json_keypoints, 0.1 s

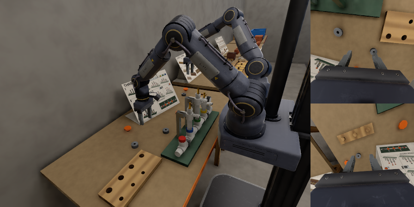R 522 -361 242, 0 0 -100, 23 97 0, 44. L 518 246 155, 0 0 -100, 0 100 0, 64. Base. Camera 19 824 628, 53 -72 -45, -83 -55 -9
{"right": {"points": [522.4, -360.5, 362.0, 514.4, -391.9, 242.0, 529.4, -329.4, 241.9]}, "left": {"points": [518.9, 245.5, 274.6, 518.2, 287.6, 154.6, 518.5, 203.6, 154.6]}, "base": [0.0, 0.0, 0.000]}

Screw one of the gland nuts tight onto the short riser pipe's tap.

{"right": {"points": [522.5, -360.8, 361.8, 514.5, -392.1, 241.8, 529.5, -329.6, 241.7]}, "left": {"points": [545.1, 286.9, 242.8, 544.9, 329.2, 122.9, 545.2, 245.2, 122.7]}, "base": [-0.1, 0.0, 0.000]}
